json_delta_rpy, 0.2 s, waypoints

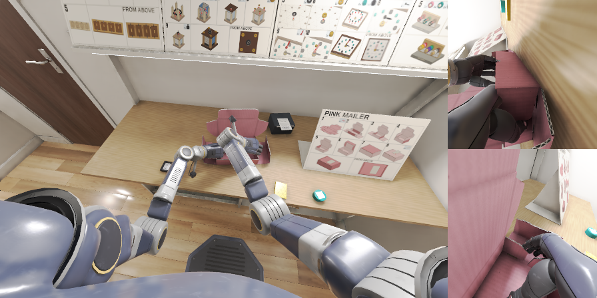R 601 -49 829, 37 5 -93, 18 -98 1, 92, tips 15 -7 125, 21 100 125, 4 100 125, -13 100 121, -28 101 104. L 585 103 802, 78 -5 -63, 2 100 -5, 0, tips 14 -44 122, 22 -57 126, 6 -54 124, -11 -43 56, -22 -42 51. Base. Camera 104 11 1472, 59 8 -81, 14 -99 0

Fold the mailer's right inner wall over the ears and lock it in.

{"right": {"position": {"x": 0.5, "y": 0.1, "z": -0.6}, "rotation": {"roll": 0.0, "pitch": 0.0, "yaw": -0.1}, "grip": 0.95, "thumb": {"thumb_x": 0.0, "thumb_y": 0.6, "thumb_z": 0.0}, "index": {"index_x": 0.0, "index_y": -0.3, "index_z": 0.1}, "middle": {"middle_x": 0.1, "middle_y": -0.1, "middle_z": -0.1}, "ring": {"ring_x": 0.1, "ring_y": -0.2, "ring_z": 0.8}, "little": {"little_x": -0.1, "little_y": -1.1, "little_z": 0.6}}, "left": {"position": {"x": -0.2, "y": -1.3, "z": -6.7}, "rotation": {"roll": 0.2, "pitch": -0.1, "yaw": -0.5}, "thumb": {"thumb_x": 3.1, "thumb_y": -33.1, "thumb_z": -20.0}, "index": {"index_x": -3.4, "index_y": 24.8, "index_z": -12.1}, "middle": {"middle_x": -1.7, "middle_y": 18.2, "middle_z": -11.0}, "ring": {"ring_x": -0.2, "ring_y": -0.3, "ring_z": -0.4}, "little": {"little_x": 0.6, "little_y": 0.7, "little_z": 0.2}}}
